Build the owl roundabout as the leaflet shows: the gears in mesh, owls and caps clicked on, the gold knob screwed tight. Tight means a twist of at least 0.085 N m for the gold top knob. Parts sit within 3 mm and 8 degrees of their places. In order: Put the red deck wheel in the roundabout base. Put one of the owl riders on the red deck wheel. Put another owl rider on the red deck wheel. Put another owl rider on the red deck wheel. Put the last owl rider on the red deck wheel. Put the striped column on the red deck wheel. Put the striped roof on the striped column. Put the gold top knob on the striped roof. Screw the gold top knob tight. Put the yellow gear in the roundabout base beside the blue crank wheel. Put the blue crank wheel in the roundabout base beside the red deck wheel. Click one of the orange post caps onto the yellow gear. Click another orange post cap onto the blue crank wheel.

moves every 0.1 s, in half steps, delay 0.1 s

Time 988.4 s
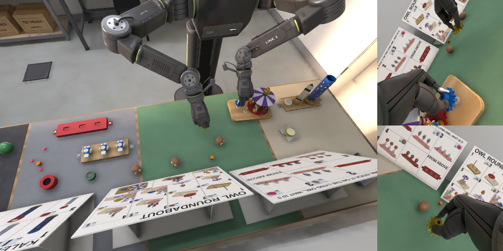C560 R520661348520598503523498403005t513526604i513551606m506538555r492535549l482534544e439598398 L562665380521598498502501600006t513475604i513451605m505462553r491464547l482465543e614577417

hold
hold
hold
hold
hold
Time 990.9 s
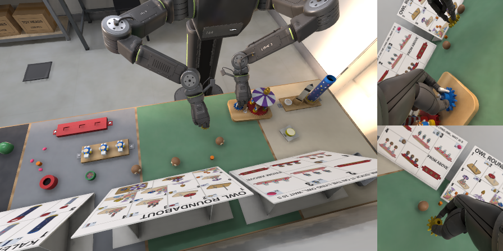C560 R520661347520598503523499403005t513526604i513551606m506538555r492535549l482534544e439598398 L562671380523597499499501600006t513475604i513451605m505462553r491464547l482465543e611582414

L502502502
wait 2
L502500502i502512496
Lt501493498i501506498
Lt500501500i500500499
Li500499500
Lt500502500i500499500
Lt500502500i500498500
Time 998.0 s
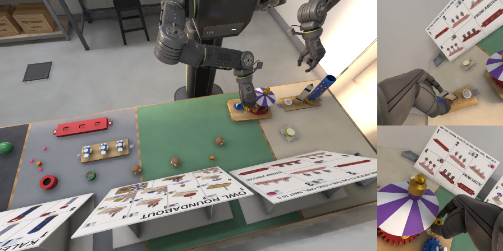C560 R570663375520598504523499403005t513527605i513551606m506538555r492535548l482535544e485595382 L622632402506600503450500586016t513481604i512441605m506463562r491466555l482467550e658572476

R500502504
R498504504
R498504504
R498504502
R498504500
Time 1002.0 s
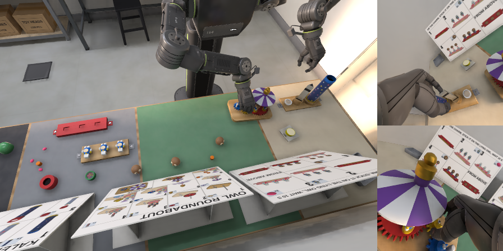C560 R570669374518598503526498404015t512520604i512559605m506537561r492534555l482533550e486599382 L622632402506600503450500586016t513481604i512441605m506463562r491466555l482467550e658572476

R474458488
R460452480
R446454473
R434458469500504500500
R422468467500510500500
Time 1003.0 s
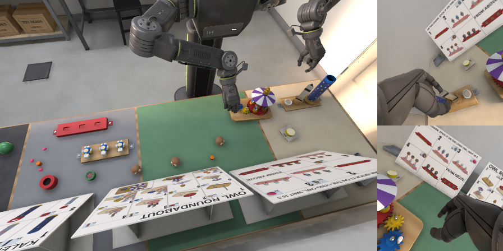C560 R546656364518598501514499401014t512521604i512559605m506536562r492534556l482533550e460591387 L622632402506600503450500586016t513481604i512441605m506463562r491466555l482467550e658572476

R394490467500526504500
R394490469500526504500
R394490471500528504500
R394488473500528502500
R394488471500528502500
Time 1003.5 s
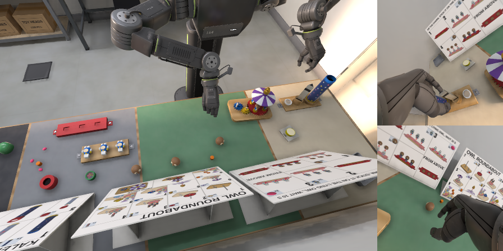C560 R527655358517599499498499400014t512521604i512559605m506536562r492534556l482533550e448590393 L622632402506600503450500586016t513481604i512441605m506463562r491466555l482467550e658572476

R392488471500528502500
R392488469502528502500
R392486469502528504500
R398486469502526502500e453504545
R406488471500524502500
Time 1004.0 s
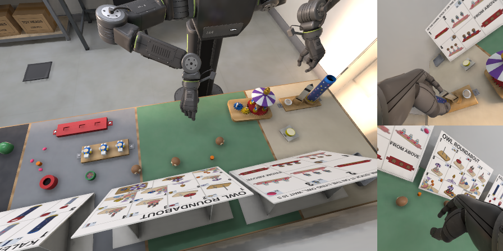C560 R504652351515599497478500403014t512521604i512559605m506536562r492534556l482533550e432593404 L621632402506600503450500586016t513481604i512441605m506463562r491466555l482467550e658572476

R422492477500520502500
R438494483500516502500
R460498490
R478498496500506502500
hold
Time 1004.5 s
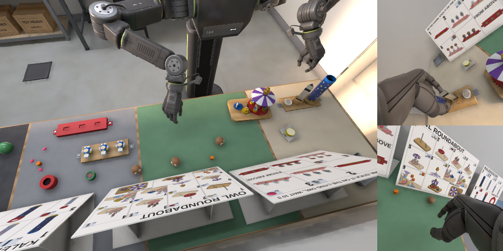C560 R491651347514599495467500406014t512521604i512559605m506536562r492534556l482533550e428593409 L621632402506600503450500586016t513481604i512441605m506463562r491466555l482467550e658572476

hold
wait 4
R502498502
hold
hold
hold
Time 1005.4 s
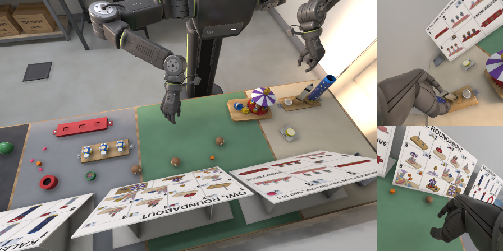C560 R490651347513599495466500406014t512521604i512559605m506536562r492534556l482533550e428593409 L621632402506600503450500586016t513481604i512441605m506463562r491466555l482467550e658572476

hold
Rt500499500i500502501m499500501
Rt500492502i500510502m499501511
Rt500481502i502518502m498514531
Rt500474499i505524499m498534539
Rt500477497i506519497m499546529
Ri506512497m502537513
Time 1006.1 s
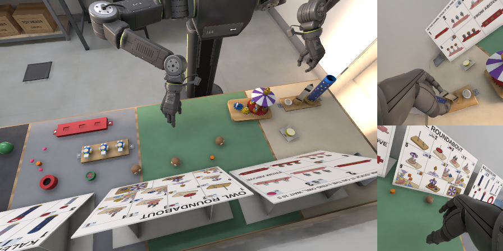C560 R490651347513599495466500406057t512499606i515581606m503557600r492534556l482533550e428593409 L621632402506600503450500586016t513481604i512441605m506463562r491466555l482467550e658572476

Rm502524502
hold
hold
B500496502
B499486506
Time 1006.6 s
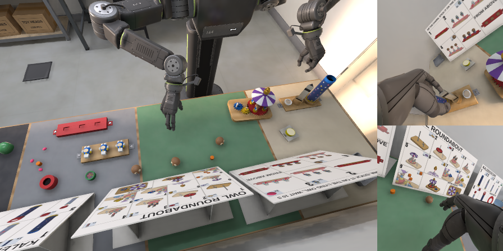C560 R490651347513599495466500406081t512489603i520589604m505589605r492534556l482533550e428593409 L621632402506600503450500586016t513481604i512441605m506463562r491466555l482467550e658572476

B498472513
B497458519
B497448524
B497440528
B497436530
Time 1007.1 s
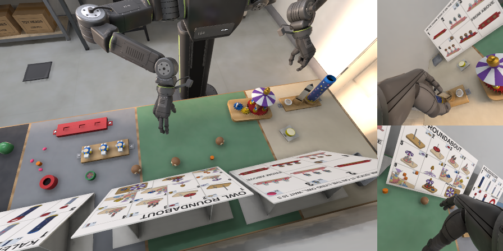C560 R482651342514599496470500404081t512489603i520589604m505590605r492534556l482533550e416594401 L610632404506600504445500584016t513481604i512441605m506463562r491466555l482467550e643571479

B496436530
B496440528
B497447524
B498457520
B498470514
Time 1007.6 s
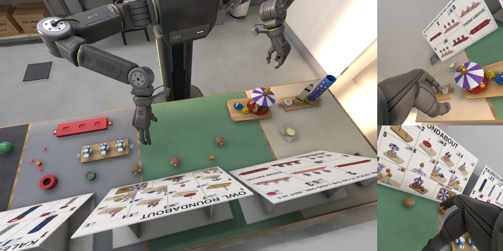C560 R466651331514599497480500402081t512489603i520589604m505590605r492534556l482533550e396593383 L587631405506600504437500578016t513481604i512441605m506463562r491466555l482467550e613572484

B499485507
hold
hold
hold
hold
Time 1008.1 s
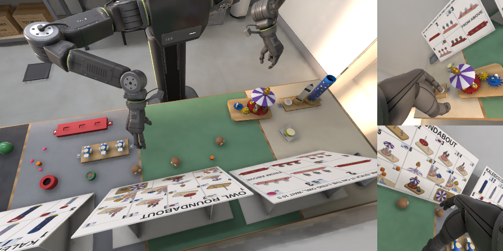C560 R464651328514599498483500401081t512489603i520589604m505590605r492534556l482533550e391593378 L583632405505600504435500576016t513481604i512441605m506463562r491466555l482467550e605572484

hold
hold
hold
R490500500500502500500t500501500i500497501m500499500 L494502494500502500500
R474500498500506500500t500506501i500490501m500493500 L482502484500506498500
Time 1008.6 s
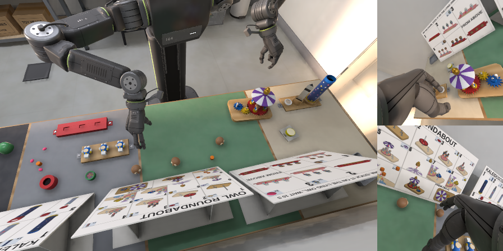C560 R463651328514599498483500402081t512489603i520589604m505590605r492534556l482533550e390593378 L582632405506600504435500576016t513481604i512441605m506463562r491466555l482467550e605572484

R454502493500512500500t500512501i500485501m500488500 L466504466500512498500
R436500487500516500500t500515501i500487500m500488500 L451504451500516498500
R420500481500520500500t500513500i500489500m500488500 L439506437500520498500
R406500479500522500500t500512500i500488500m500488500 L429508429502522496500e465458398
R396502479500524500500t500514500i500488500m500488500 L421508425502524496500e455460393
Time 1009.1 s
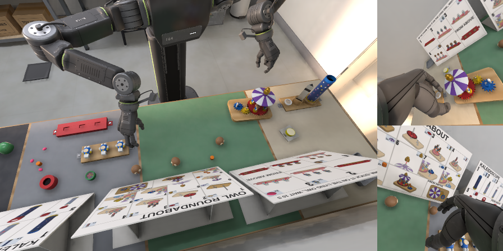C560 R455651326514599497475500403057t512505605i520572605m505576605r492534556l482533550e386596382 L576632398507600505441501581016t513481604i512441605m506463562r491466555l482467550e603567475

R392502479500526500500t500512500i500495500m500488500 L417508423500526496500e451466393
R390502479500526500500t500504500i500495500m500495500 L417510421500528498500e449478397
R392502477498526502500t500503500m500495500 L423514421500526498500
R394502479498526502500m500499500 L433520419500524498500
R394500479500526502500t501507499i499496499m500496499r500500498l500500499 L441528419500522498500
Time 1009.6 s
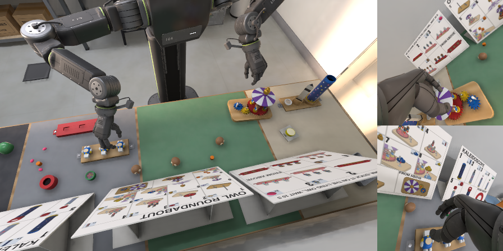C560 R434652321514599495460501408031t512517605i520560605m505561605r492534556l482533550e377600392 L561634383511599505455501589016t513481604i512441605m506463562r491466555l482467550e594560454

R394498481500528502500t500501500i500499500m500499500r499500500l500501500 L451534419500520498500
R392496481500528500500i500501500l500500501 L455538419498518498500
R392498481500526500500r500500501l500500501 L459540418498518498500e457526423
R394498481500526500500t500499500i500501500 L461540420498518498500
R396500481498526502500 L461540420500518498500
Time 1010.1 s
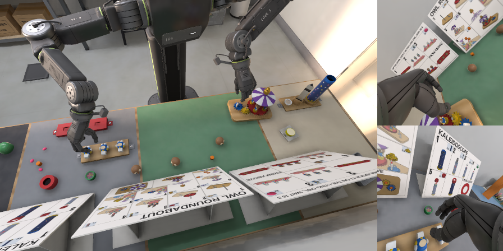C560 R413652316512599492444501417027t512520604i520559605m505559605r491534556l482533550e372604399 L551641366513599504468500595016t513481604i512441605m506463562r491466555l482467550e585564437

R396502481498526502500 L463540422500516498500
R398504483498526502500 L461540420498516498500
R400510485500526502500 L459540420498518498500
R404516489500524502500 L457540421498518498500e467572440
R410520493500522502500 L459540420498518498500e475590444
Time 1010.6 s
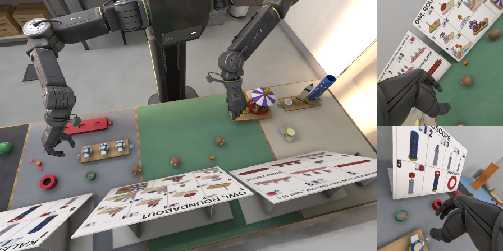C560 R392653312511599490430500428027t512520604i520559605m505559605r492534556l482533550e370605402 L544649350515599503479500598016t513481604i512441605m506463562r491466555l482467550e577571424

R412524495498520502500 L459540420498518498500e475602446
R414526495498520500500 L459540420500518498500e463598448
R414526495498520500500 L459540420500516498500e447584451
R416526495500520500500 L459540420498516498500e435570455
R416526495500520502500 L461540424498516498500
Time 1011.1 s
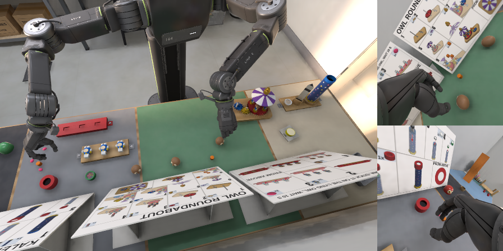C560 R373659310509599489420500440027t512519604i520559605m505559605r492534556l482533550e370606403 L534658333517598502491499600016t513481604i512441605m506463562r491466555l482467550e568591412

R418526495500520502500 L465540430498516496500
R426528495498518502500 L473540446498512498500e444570473
R438530497498516502500e508494486 L484540462e460570482
R454534497e508494486 L492540478e476568490
R470536496500506500500 L498540486e480562494
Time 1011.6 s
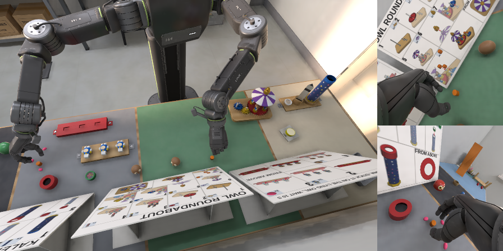C560 R359664308507599488414500449027t512519604i520559605m505559605r492534556l482533550e371606401 L528665321519598501500499600016t513481604i512441605m506463562r491466555l482467550e558600407

R482538496 L500540488e482560500
R488538498500502500500 L502540490e480558498
R492534498 L502538490e478552500
R494530500 L500534494e480542502
R496524500 L500526496e480534500
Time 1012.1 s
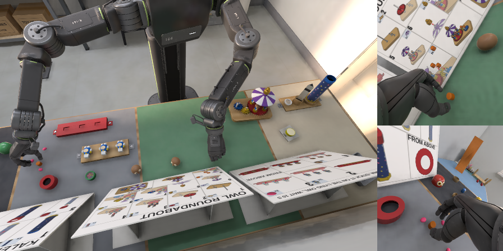C560 R354673307507599488413500452027t512519604i520559605m505559605r492534556l482533550e374605397 L528674318519598501500499600016t513481604i512441605m506463562r491466555l482467550e554613406

R498518502 L500520498e484526502
R498510502
L500506500
hold
hold
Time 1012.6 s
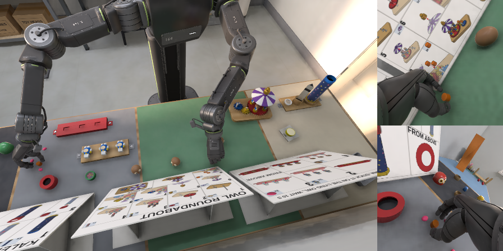C560 R354676307507599487412500452027t512519604i520559605m505559605r492534556l482533550e374606396 L528677317519598500500500600016t513481604i512441605m506463562r491466555l482467550e553616406

hold
hold
hold
L502498504
R504496504 L504498506
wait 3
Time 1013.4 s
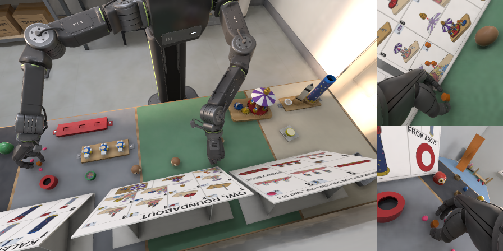C560 R354676307507599487412500452027t512519604i520559605m505559605r492534556l482533550e374606396 L528677317519598500500500600016t513481604i512441605m506463562r491466555l482467550e553616407

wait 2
R500500502
R500502502 Le494512500
R502506502 L500500502
R502508502 L500502502
R502508502 L498504502
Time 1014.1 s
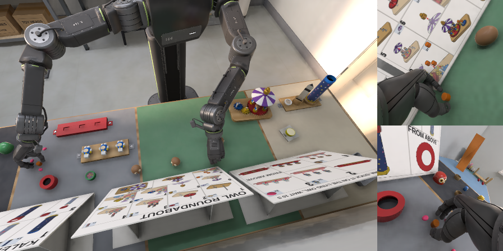C560 R354677307507599488412500452027t512519604i520559605m505559605r492534556l482533550e374605395 L528677317519598500500500600016t513481604i512441605m506463562r491466555l482467550e553617407

R500506502 L500504504
R500504504 L500504504
R500502504
hold
hold
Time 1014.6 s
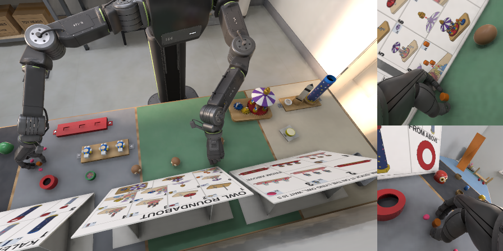C560 R354678307507599487413500452027t512519604i520559605m505559605r492534556l482533550e375606395 L528678317519598500500500600016t513481604i512441605m506463562r491466555l482467550e553618407

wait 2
R502498502 L498496502
Rt500503500i500498500m500497500 L498496500t500498500i500502500
R502498500t500505500i500495500m500495500 Lt500496500i500504500
Lt500496500i500504500
Rt500504500i500495500m500495500 L500498502t500496500i500505500
Rt500504500i500495500m500495500 Lt499496500i500505500
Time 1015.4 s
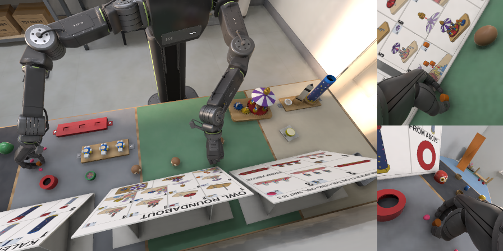C560 R354678306507599488412500452017t513524604i520554605m505554605r492534556l482533550e375606394 L527678316519598500500500600010t513477604i513445605m506463562r491466555l482467550e552618407

Rt500504500i500495500m500495500 Lt500497500i501505500
Rt500504500i500495500m500495500 Lt500497500i501505500
Rt500499500i500495500m501500500 Lt500501500i500502500
Ri500494500m500501500 Lt501493498i501507498m500500499r500500499l501500499
Rt500507498i499498499m500497499l500500499 Lt501485495i502514494m500500497r500500497l501500498
